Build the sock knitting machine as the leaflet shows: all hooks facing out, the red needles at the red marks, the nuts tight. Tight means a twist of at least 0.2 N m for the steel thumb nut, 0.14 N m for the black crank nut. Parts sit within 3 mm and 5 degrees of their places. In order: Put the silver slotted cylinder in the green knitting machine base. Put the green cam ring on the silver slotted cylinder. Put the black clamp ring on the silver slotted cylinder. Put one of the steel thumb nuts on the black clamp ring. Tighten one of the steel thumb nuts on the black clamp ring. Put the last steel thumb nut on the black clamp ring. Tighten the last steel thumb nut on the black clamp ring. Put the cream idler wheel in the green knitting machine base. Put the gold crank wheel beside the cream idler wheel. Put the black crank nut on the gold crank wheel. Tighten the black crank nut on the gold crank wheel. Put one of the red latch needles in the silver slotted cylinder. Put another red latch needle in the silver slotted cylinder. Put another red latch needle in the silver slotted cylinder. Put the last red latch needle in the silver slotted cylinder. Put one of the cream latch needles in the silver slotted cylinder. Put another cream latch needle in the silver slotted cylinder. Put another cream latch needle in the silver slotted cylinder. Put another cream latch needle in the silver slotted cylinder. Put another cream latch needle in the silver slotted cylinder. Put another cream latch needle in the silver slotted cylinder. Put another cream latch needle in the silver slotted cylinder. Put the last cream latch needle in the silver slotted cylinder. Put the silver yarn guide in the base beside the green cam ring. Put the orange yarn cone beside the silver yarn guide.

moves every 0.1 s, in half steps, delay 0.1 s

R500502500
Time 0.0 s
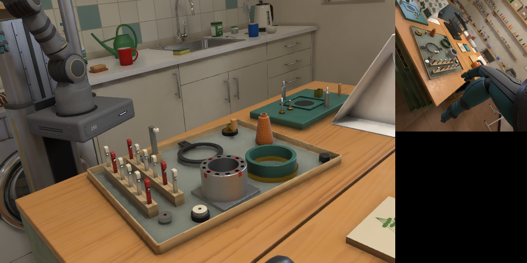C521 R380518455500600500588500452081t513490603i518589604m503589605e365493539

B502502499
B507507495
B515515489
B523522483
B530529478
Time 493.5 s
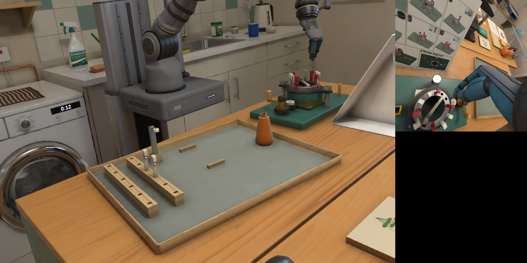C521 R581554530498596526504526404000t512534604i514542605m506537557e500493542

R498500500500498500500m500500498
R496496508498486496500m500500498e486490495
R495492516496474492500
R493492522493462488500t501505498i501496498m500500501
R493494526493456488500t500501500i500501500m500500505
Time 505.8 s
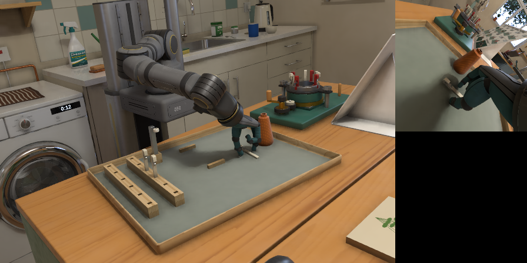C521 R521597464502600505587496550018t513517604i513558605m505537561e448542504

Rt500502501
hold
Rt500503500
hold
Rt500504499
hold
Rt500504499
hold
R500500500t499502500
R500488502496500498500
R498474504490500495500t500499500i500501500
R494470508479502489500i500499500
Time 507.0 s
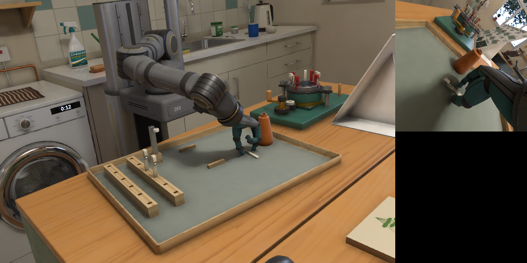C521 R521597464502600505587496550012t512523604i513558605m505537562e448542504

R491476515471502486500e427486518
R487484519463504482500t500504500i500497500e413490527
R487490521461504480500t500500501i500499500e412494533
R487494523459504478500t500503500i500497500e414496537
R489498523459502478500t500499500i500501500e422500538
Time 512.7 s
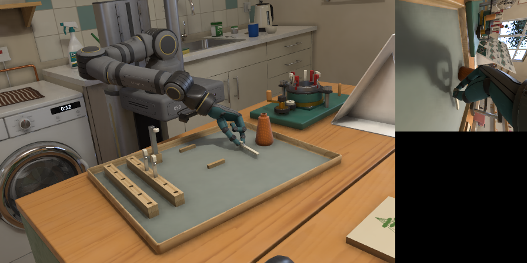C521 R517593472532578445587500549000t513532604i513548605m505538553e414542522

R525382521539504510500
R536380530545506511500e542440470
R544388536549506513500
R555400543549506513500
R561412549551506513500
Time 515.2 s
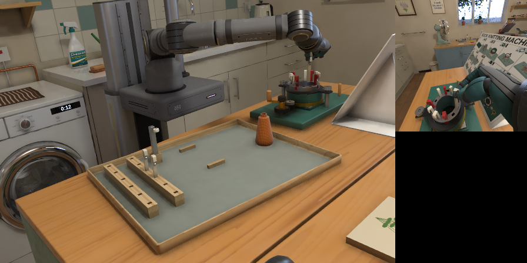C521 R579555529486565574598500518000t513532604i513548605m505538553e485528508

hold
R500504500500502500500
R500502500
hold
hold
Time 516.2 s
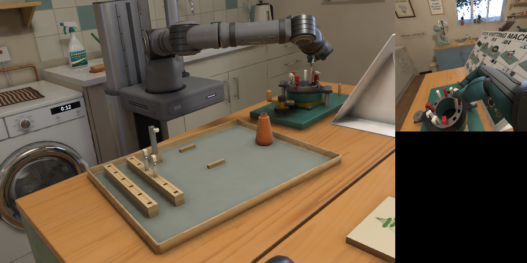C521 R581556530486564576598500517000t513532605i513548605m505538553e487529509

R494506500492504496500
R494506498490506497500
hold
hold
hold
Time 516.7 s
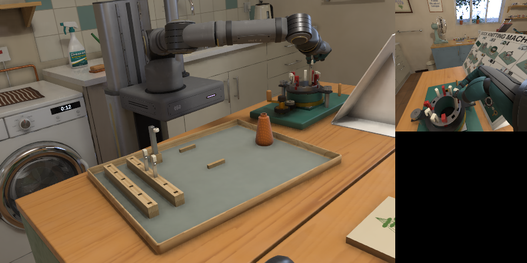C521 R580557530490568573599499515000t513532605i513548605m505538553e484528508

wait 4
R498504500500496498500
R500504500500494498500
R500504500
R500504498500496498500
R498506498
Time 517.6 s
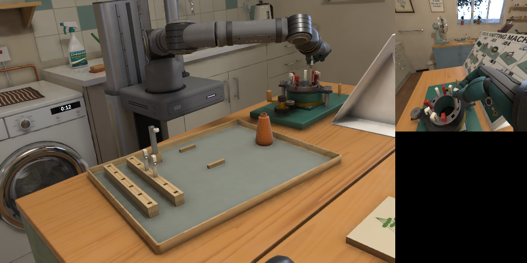C521 R580557530489568572599499517000t513532605i513548605m505538553e484528508

R498508498
R498512498
R500512498
R500510500
hold
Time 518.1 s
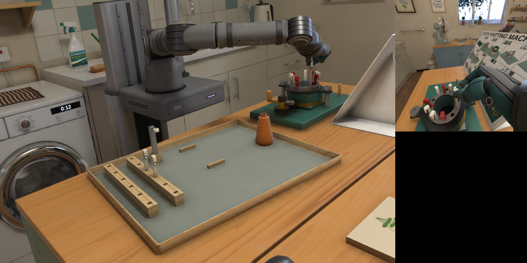C521 R580559530488568572598498518000t513532605i513548605m505538553e484529508

R500504500
hold
hold
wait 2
R500512500
R500520500
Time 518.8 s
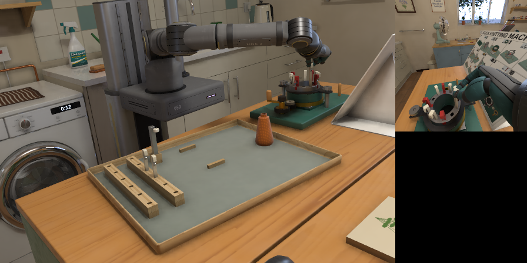C521 R580559530489568572598498518000t513532605i513548605m505538553e484529508

R500530500
R502532500500500502500
R502534500
R502532500
R500524500
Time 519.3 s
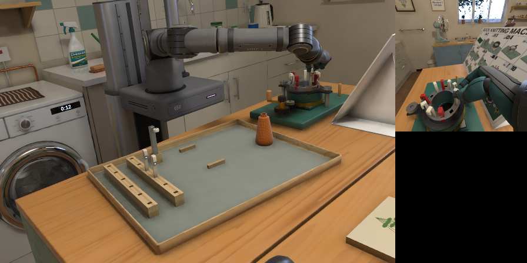C521 R580564530488568572598499518000t513532605i513548605m505538553e485531508

hold
hold
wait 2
Rt501507498i501493498
Rt500502499i500498499
Rt500499500i500501500
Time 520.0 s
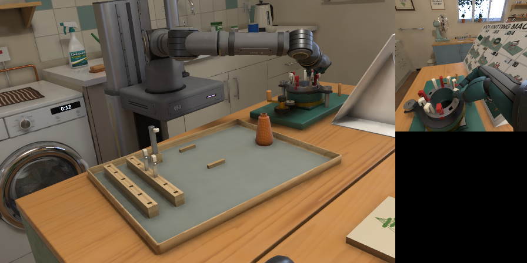C521 R580567530488568572598499518000t513532605i513548605m505538553e485532507

Rt500499500i500501500
Rt500498500i500502500
Rt500498500i499502500
Rt500494500i499505500m500500501
Rt500495500i499503500m500499504
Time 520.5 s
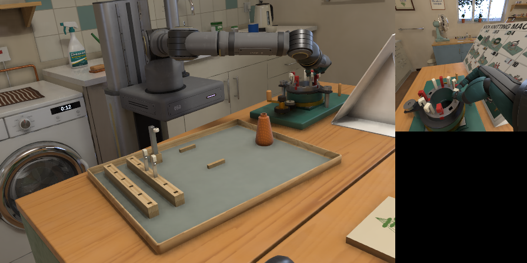C521 R580567530488568572598499518002t513530605i513551605m505538553e485532507

Ri500502500m500499503
Rm500499506
hold
Rm500500504
hold
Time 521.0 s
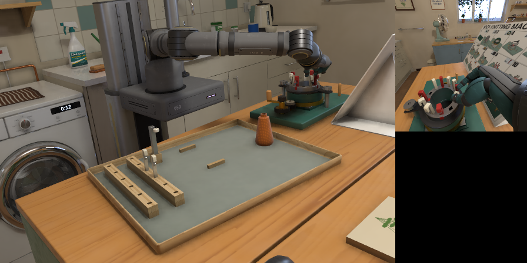C521 R580567530488568572598499518007t513525605i513554606m505536559e485532507

Rm500500502
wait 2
R500478500
R498458498
R489452491498500500500
R475462479496502502500
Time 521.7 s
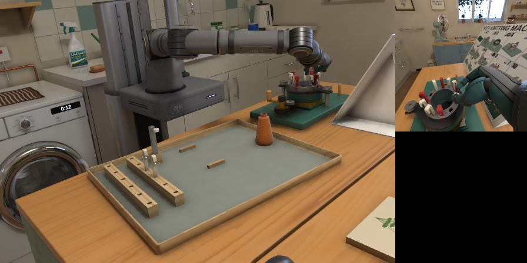C521 R580564530488568572598499518008t513525605i513554606m505536562e485531508

R452476461492506506500e453478487
R429484442488510509500
R406486425485514511500
R389486416481516513500t500499500i500501500
R379488413477520515500
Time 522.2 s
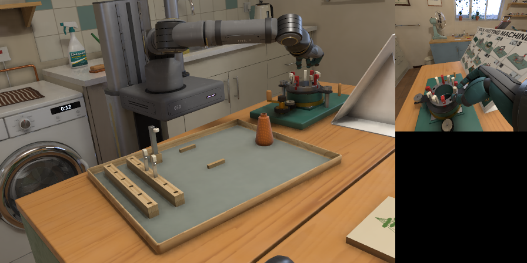C521 R571559522489572569599503513008t513525605i513554606m505536562e475526505

R375490413475522515500t500499500e388448506
R377494411475524515500
R377496409473526516500t500499500i500501500
R379500407473528516500
R379502407471530516500t500499500i500501500
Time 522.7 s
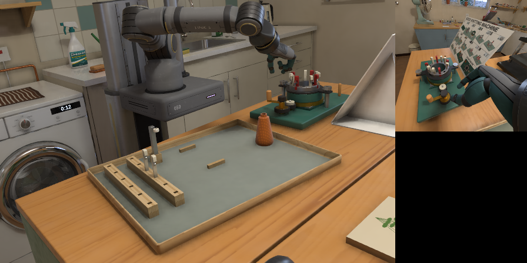C521 R547557505491581558599513496009t512524605i513555606m505536562e454516507

R381502409471530516500e418460541
R383502408471532514500t500499500i499501500
R383500408471532514500
R383500406471534512500t501498500i500502500
R381500407471534512500t500499500
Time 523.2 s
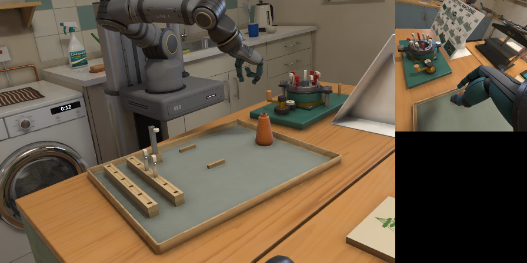C521 R524557487494590543594520472011t512523605i512556606m505536562e437507515

R379502407472536510500t500499500e445476549
R379504409472536508500e449482547
R381504411472536506500e452488545
R381508413472534506500e458492540
R381512413474534503500e462496536
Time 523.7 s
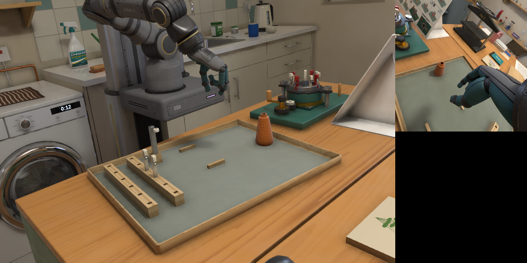C521 R500557469496596527583518448013t513521605i513558606m505536562e426503525

R379518411474534503500e464504528
R377524411476532501500
R381532413478530501500
R385542414480528499500
R397554422482526499500
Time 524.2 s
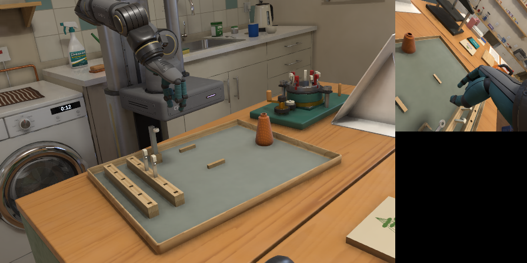C521 R477560451499599511569509428013t513521605i513558606m505536562e419504530

R412564433484522499500
R439566453486516501500
R462562474490512501500
R483544489
R494526496
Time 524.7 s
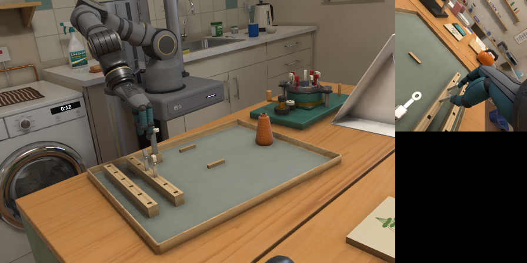C521 R461571439500600501558501419013t513521605i513558606m505536562e416509530

hold
hold
hold
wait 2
R500514500
R500526500e496516494
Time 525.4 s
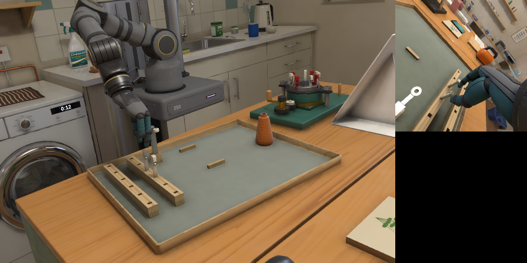C521 R460574439500600500557500418013t513521605i513558606m505536562e416510530

R500536500
R500536500
R502526500
hold
hold
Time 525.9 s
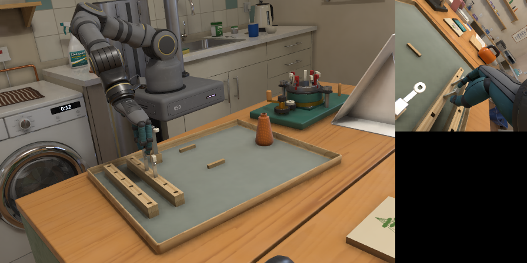C521 R460579439500600500557500418013t513521605i513558606m505536562e415512529

hold
R500502500
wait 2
R500502498500498500500
Rt500504500i500496500
R502504496t500506500i500494500
Rt500506500i500494500
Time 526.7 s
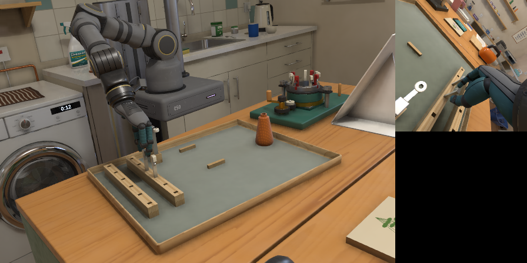C521 R460580439500600500558500418012t513522605i513557606m505536562e415513528

Rt500506500i500494500
R500502500t500505500i501494500
Rt500505500i501493500
Rt500503499i500496499
Rt501507497i501492497m500500498
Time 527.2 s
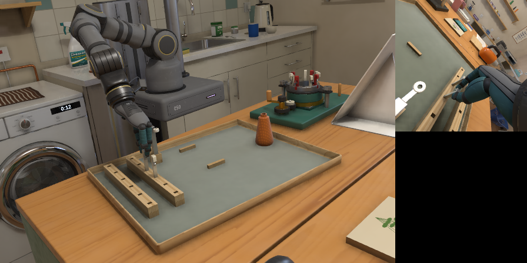C521 R460580438500600500558500418002t513529605i513550607m505536562e415513528

Rt501511496i502490496m500500497
hold
Rt501512496i502489496m500500497
Rm500500497
Rt501511497
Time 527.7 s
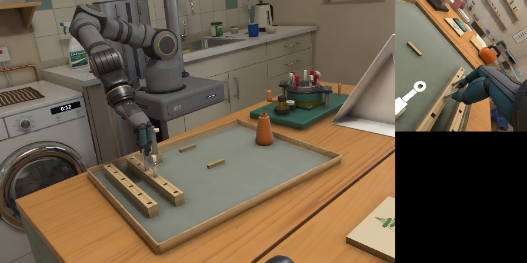C521 R460580438500600500558500418001t513529605i514548606m506536559e415513528

Rm500500497
hold
R500498500
R500482500t501510497i501491497m500500498
R500462500
R502442500m500501498
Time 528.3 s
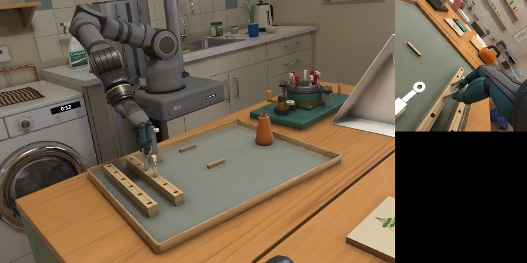C521 R460579438500600500558500418001t513529605i514548606m506537554e415513528

R504432502t501509497i501492497
R518426505500502500500
R535424512500506500500
R567424522500512500500m500500501e535440516
R594430533500516500500e549426517
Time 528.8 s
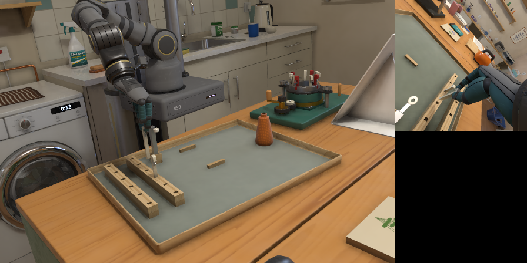C521 R463565439500600500556500417001t513529605i513549606m506538553e417507531

R619440543500520500500e565418520
R629452551500522500500e581414521
R633464555498524500500e593418523
R637474556498524500500e604426524
R638482560498526500500e608434526
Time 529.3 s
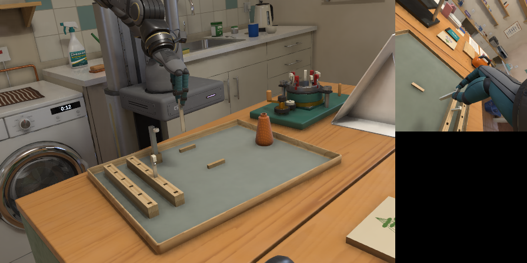C521 R486554447500600499544499410001t513529605i513549606m506537554e430491534

R636490566498526500500e610444528
R634496571498528500500e606456526
R632500575498530500500e599468522
R631500579498530500500e591480517
R627498583498530500500e581490509
